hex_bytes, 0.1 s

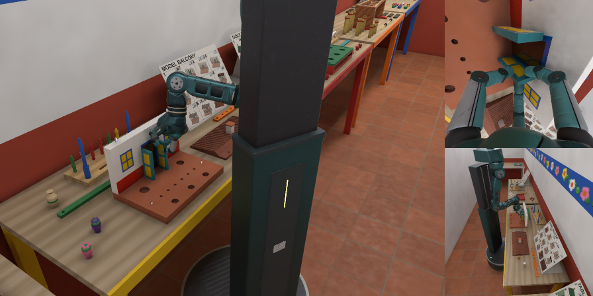R -199 642 1058, -40 86 31, -37 -47 81, 23, tips 0 -20 152, 18 10 152, -17 10 153. Base. Camera 774, 0 53 85, 100 0 0

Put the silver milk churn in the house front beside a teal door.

7F480377680A7E9827D88800800800800800800800800800800800800
